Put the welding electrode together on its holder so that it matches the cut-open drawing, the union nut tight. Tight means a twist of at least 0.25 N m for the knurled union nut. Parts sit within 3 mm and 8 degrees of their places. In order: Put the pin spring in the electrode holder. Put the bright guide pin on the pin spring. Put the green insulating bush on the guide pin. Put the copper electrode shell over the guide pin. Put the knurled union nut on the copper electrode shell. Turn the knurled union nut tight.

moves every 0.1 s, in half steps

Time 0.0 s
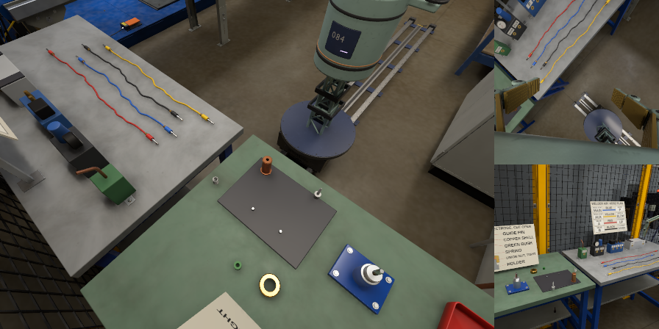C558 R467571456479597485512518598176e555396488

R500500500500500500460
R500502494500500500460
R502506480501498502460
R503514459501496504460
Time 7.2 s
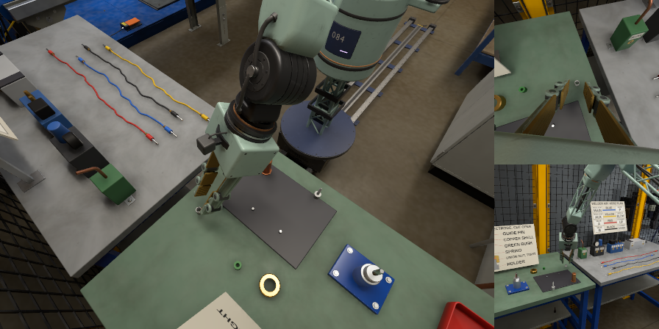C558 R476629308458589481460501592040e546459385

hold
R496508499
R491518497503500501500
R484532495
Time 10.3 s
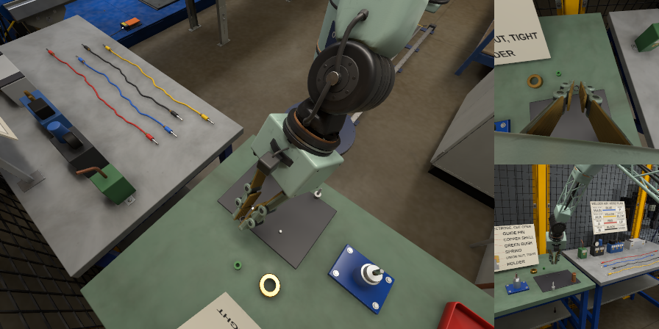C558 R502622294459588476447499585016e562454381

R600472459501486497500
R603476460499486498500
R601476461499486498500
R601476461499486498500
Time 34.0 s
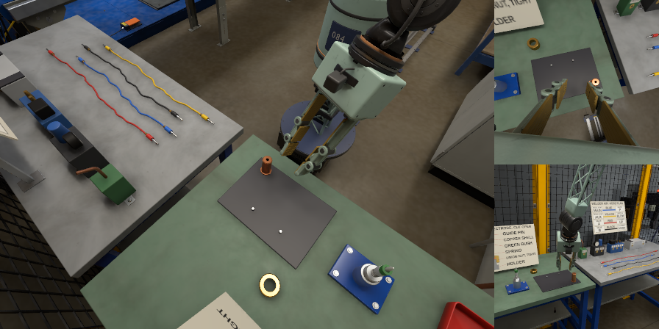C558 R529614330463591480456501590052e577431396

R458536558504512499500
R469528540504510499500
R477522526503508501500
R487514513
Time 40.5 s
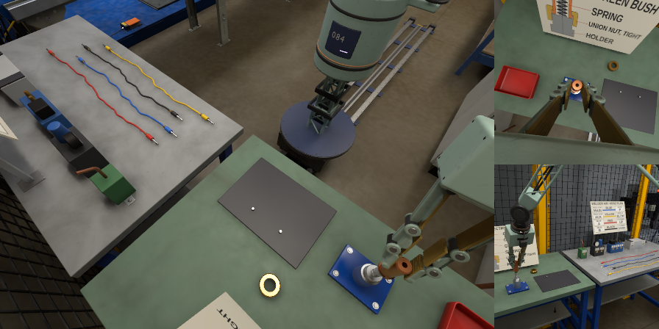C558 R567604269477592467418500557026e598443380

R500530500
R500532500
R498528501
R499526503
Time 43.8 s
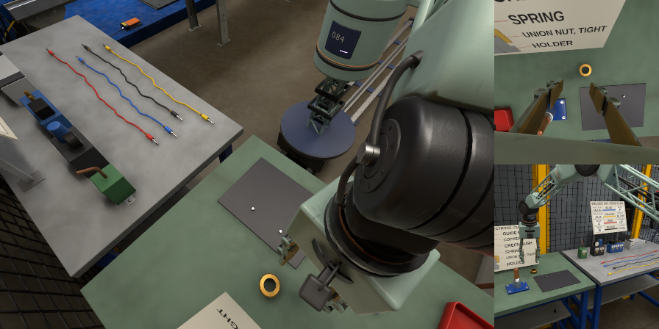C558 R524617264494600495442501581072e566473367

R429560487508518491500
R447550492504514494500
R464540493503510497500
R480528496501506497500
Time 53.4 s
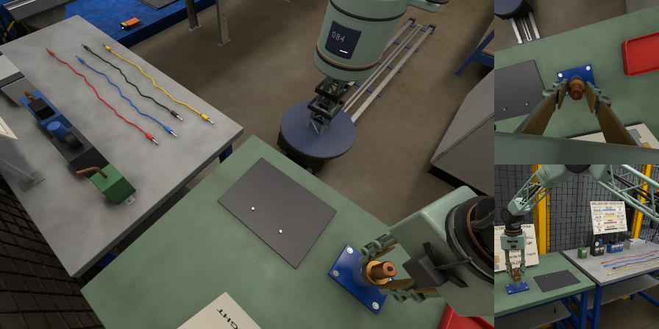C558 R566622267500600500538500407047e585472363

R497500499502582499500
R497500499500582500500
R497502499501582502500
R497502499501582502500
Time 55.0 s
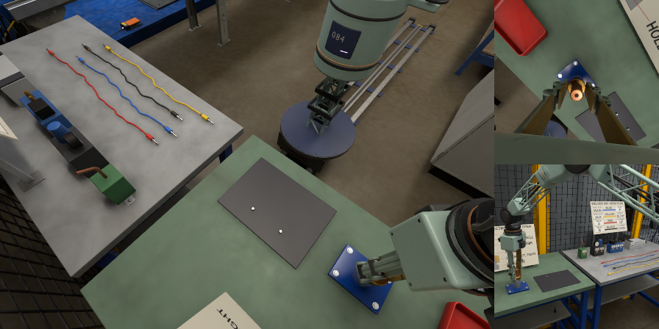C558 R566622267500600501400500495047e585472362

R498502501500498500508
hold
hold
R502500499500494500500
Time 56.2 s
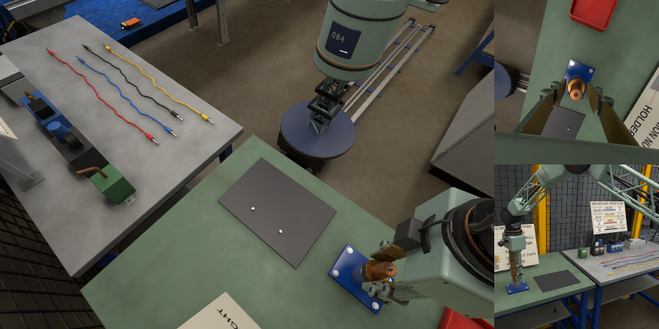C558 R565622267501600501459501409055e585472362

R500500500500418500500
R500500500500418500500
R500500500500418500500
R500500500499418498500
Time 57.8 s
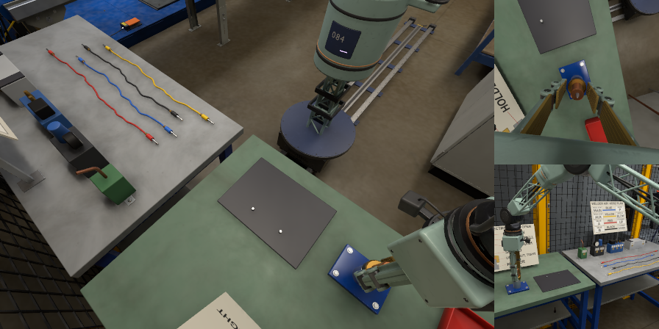C558 R565622267500600501589500545055e585473362

R500500500500418500500
R500500500499416498500
R500500500499416498500
R500500500500418500500
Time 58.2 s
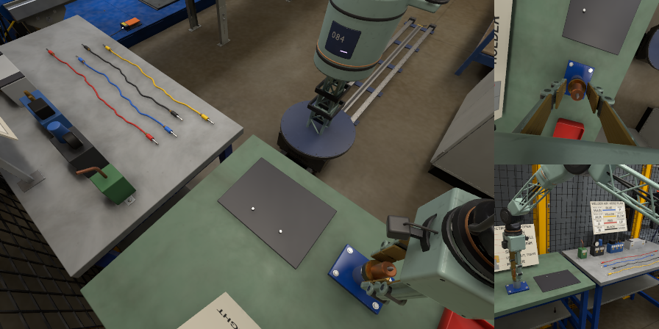C558 R565622267500600501546499589055e585472362

R500500500500418500500
R500500500500418500500
R500500500499418498500
R502500499499418498500
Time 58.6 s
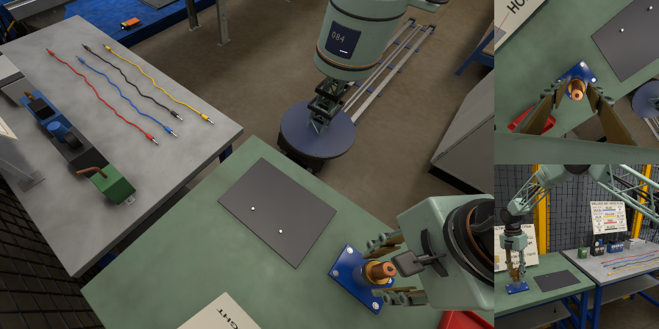C558 R565622267500600501487499599055e585472362

R500500500500418500500
R500500500500418500500
R500500500500418500500
R498500501499418498500
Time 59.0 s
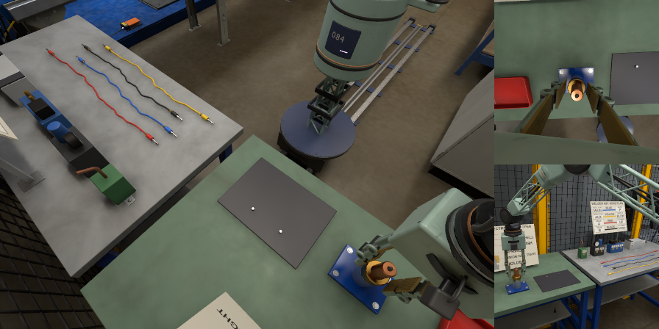C558 R565622267500600501432499574055e585472362

R500500500499418498500
R500500500500436500500
R500500500500468500500
R500500500
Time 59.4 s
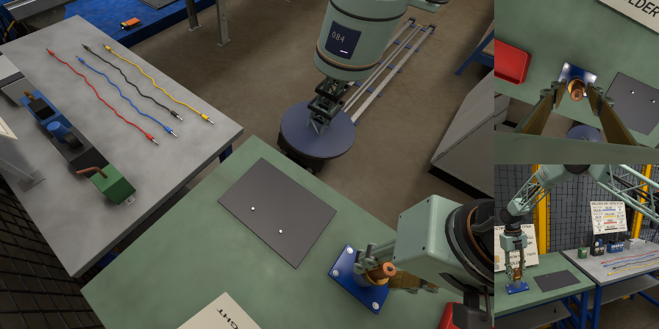C558 R565622267500600501410500543055e585472362

hold
R500500500500502500482
R500500500
hold
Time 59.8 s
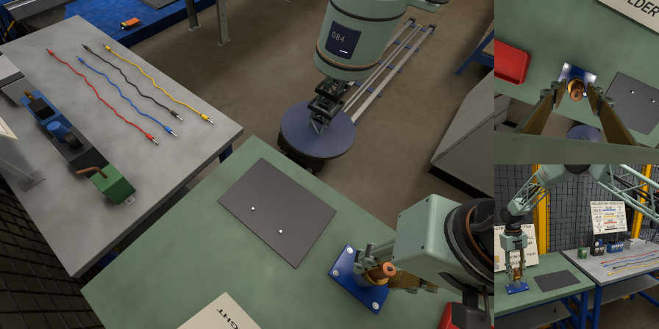C558 R565622267500600501410500544052e585472362

hold
hold
hold
hold
hold
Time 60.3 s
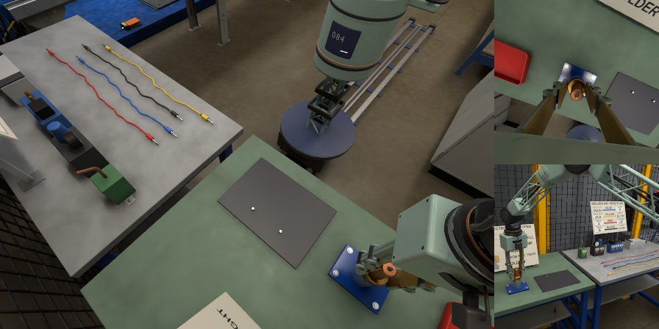C558 R565622267500600501410500544047e585472362

R500500500500534500500
R500500500500568500500
R500500500501582502500
R500500500501582502500
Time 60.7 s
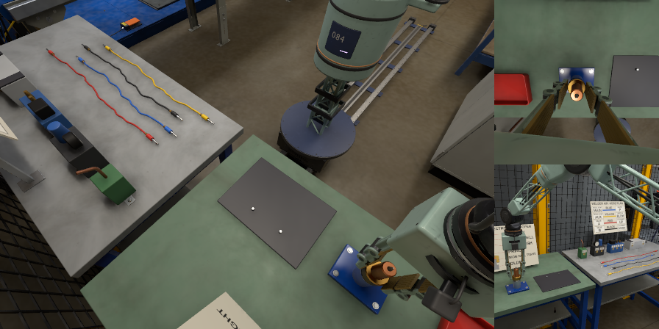C558 R565622267500600500440500580047e585472362

R500500500501584502500
R500500500501582502500
R500500500501582502500
R500500500503582501500
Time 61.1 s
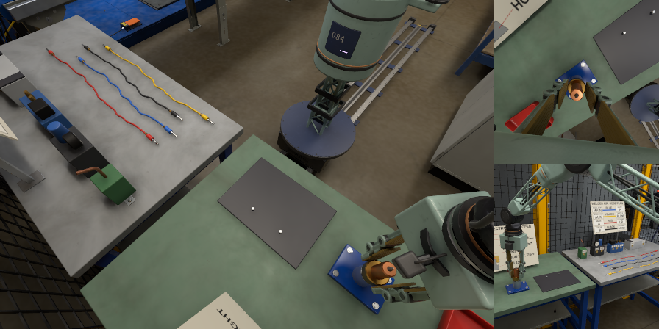C558 R565622267500600500498500600047e585472363

R499500498502584499500
R499500498502582499500
R499500498502582499500
R501500497502582499500
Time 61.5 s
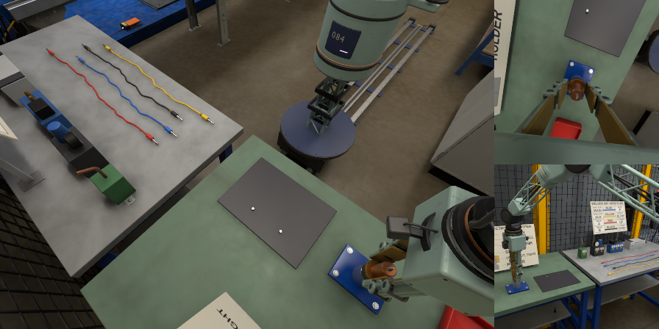C558 R565622267500600500556500583047e585472363

R499500498502584499500
R499500498502582499500
R499500498502582499500
R499500496502582499500
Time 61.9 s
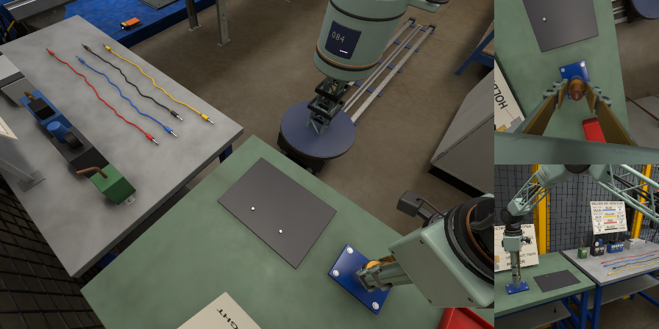C558 R566622267500600501593500536047e585472362

R499500496500584500500
R499500496500584500500
R499500496498582501500
R499500496498582501500
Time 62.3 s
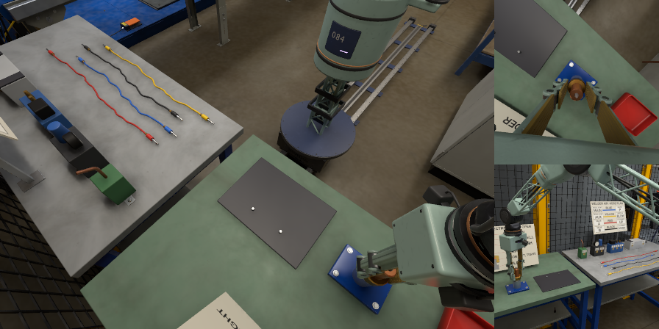C558 R566622267500600501597500475047e585473362

R499500496498582501500
R497500497500582500500
R497500497501582502500
R497500497501584502500
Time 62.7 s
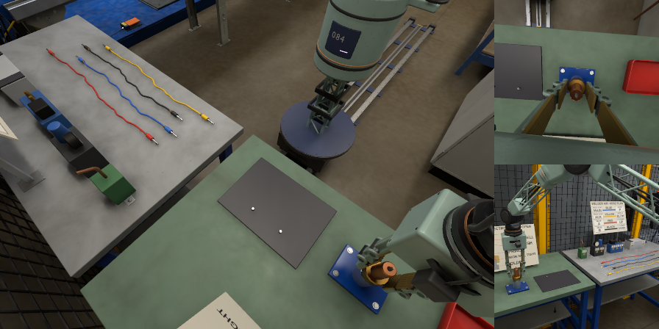C558 R566622267501600501565500424047e585473362

R497500497499584503500
R497500499499582503500
R497500499501582502500
R497500499501582502500
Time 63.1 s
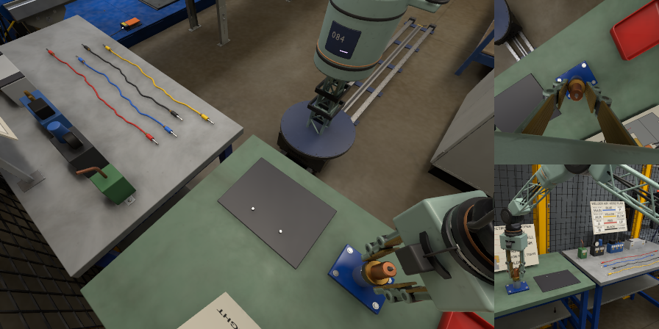C558 R566622267501600500509500400047e585472363

R497500499501582502500
R497500499503582501500
R497500499502582499500
R497500499502584499500
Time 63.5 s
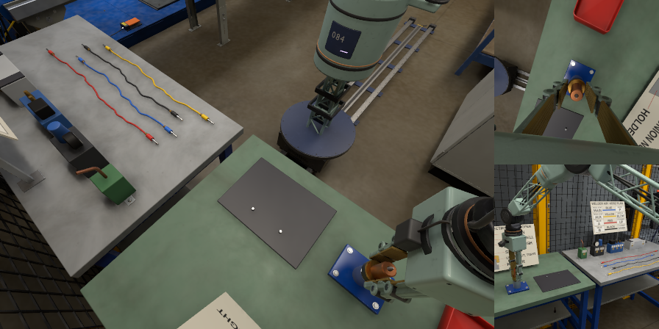C558 R566623267501600500450500414047e585472363

R497500499503584501500
R497500499503582501500
R497500499502582499500
R498500501500582500500
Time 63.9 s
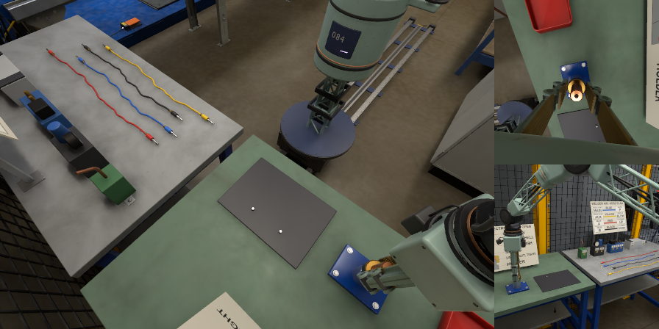C558 R566623267500600501409500459047e585472362

R498500501500582500500
R498500501500564500500
R498500501500532500500
hold
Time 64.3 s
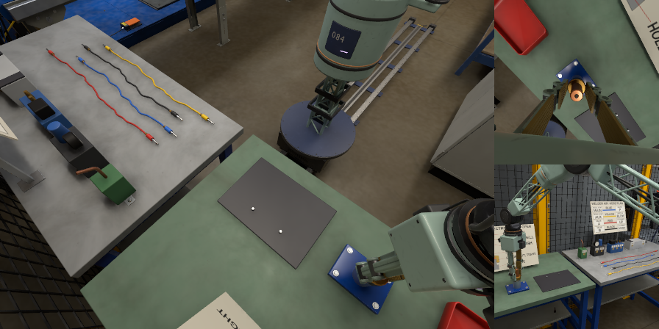C558 R566623267500600501400500494047e585472362

hold
R498500501500500500510
R498500501500500500508
hold
hold
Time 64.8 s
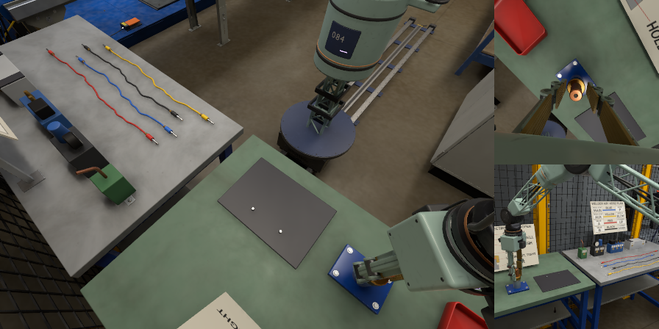C558 R565623267500600501400500495055e585472362

R500500500500494500500
R500500500500466500500
R500500500500434500500
R502500499500418500500
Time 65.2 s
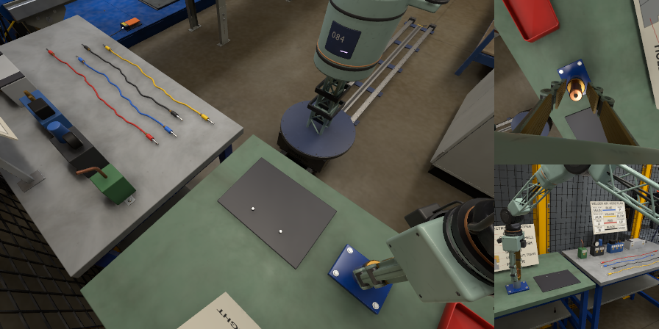C558 R565623267500600501407500463055e585472362

R502500499499416498500
R500500500499418498500
R498500501500418500500
R500500500500418500500
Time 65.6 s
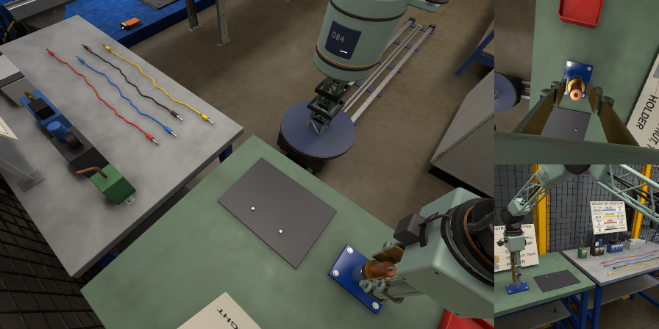C558 R565623267500600500446500416055e585472362

R500500500500418500500
R500500500499418498500
R500500500499418498500
R500500500500418500500
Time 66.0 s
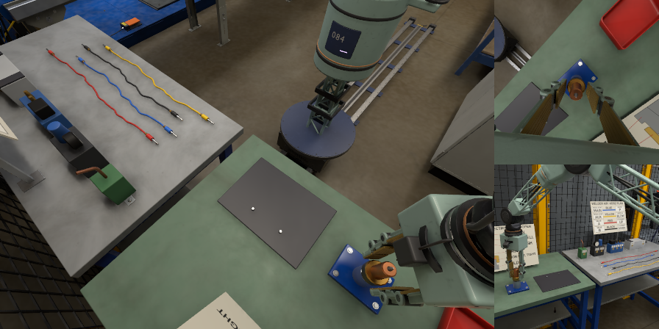C558 R565623267501600500504500400055e585472362

R500500500500418500500
R500500500500418500500
R498500501500418500500
R500500500500418500500
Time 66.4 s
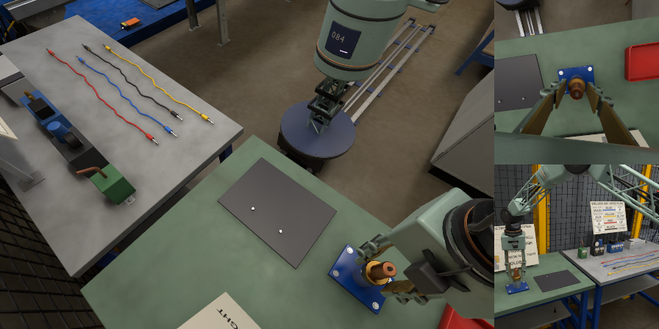C558 R565623267500600501561500421055e585472362

R500500500500418500500
R500500500499418498500
R500500500499418498500
R500500500500418500500
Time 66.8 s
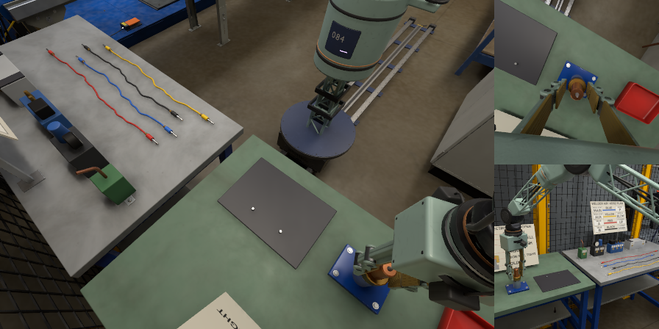C558 R565623267501600501595500470055e585472362

R500500500500418500500
R500500500500418500500
R500500500500418500500
R502500499500418500500
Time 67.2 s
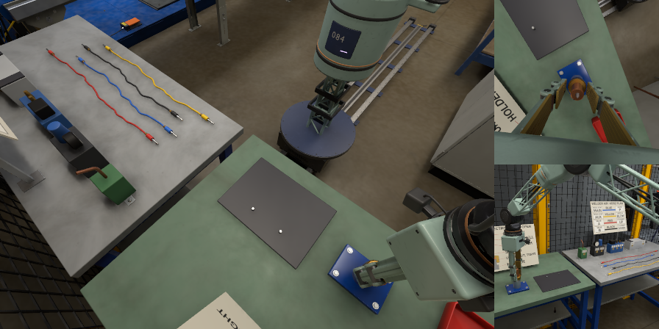C558 R565623267500600501595500531055e585473362

R500500500500418500500
R500500500500418500500
R500500500499418498500
R500500500499418498500
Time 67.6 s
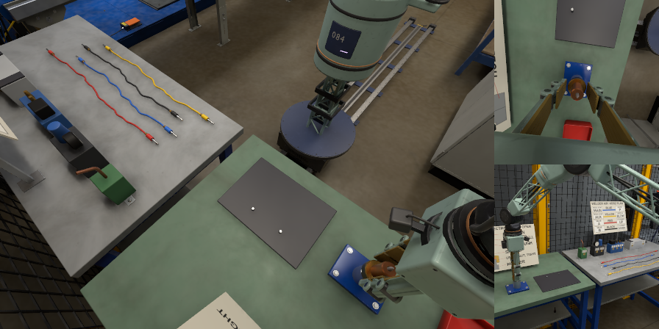C558 R565623267500600501560499580055e585473362

R498500501500418500500
R500500500500418500500
R500500500500418500500
R500502500500418500500
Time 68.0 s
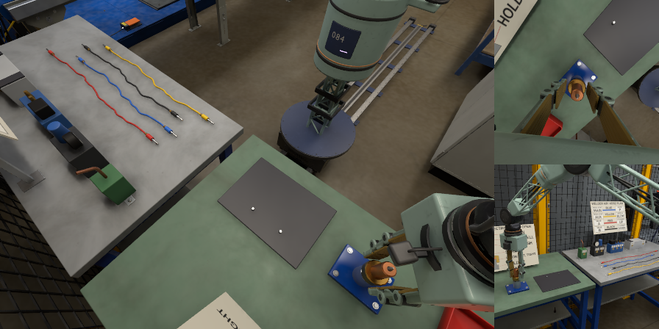C558 R565623267500600501503499600055e585473362

R500500500499418498500
R500500500499418498500
R500500500500418500500
R500500500500418500500
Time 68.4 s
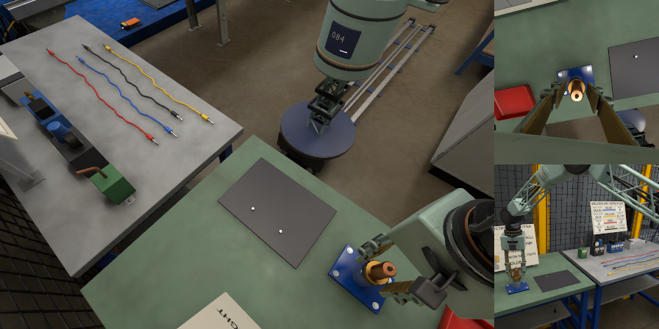C558 R565623267500600501445499583055e585473362

R500500500500418500500
R498500501499418498500
R502500499499436498500
R500500500500468500500
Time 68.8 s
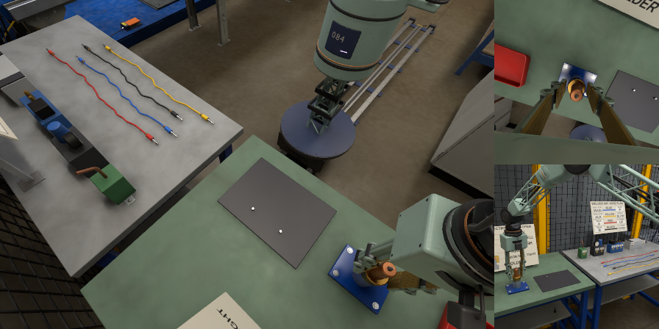C558 R565623267500600501412500548055e585472362

hold
hold
R500500500500502500482
hold
hold
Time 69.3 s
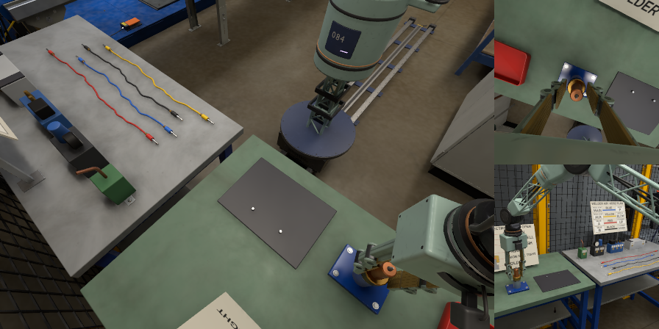C558 R565623267500600501411500545050e585472362

hold
hold
hold
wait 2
R500500500500534500500
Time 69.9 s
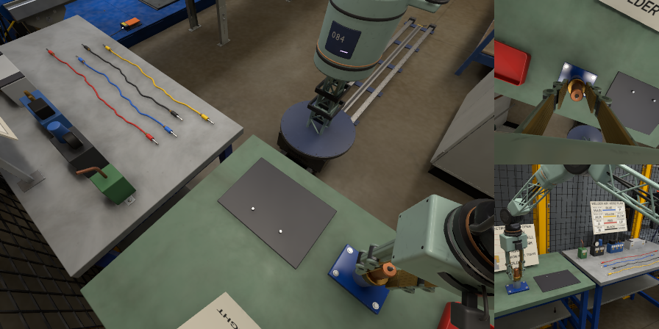C558 R565623267500600501411500545047e585472362

R500500500500568500500
R500500500500582500500
R500500500500582500500
R500500500501582502500
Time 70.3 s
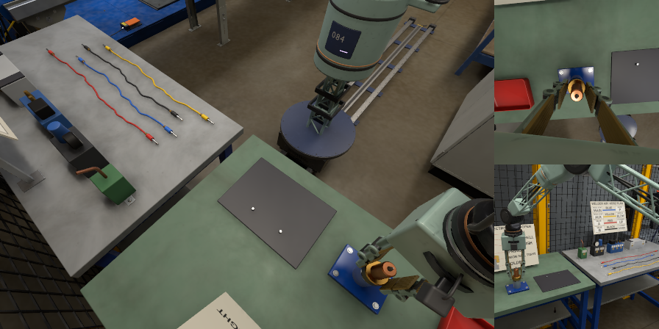C558 R565623267500600501447500585047e585472362

R500500500501582502500
R500500500501582502500
R500500500500582500500
R499500498502582499500
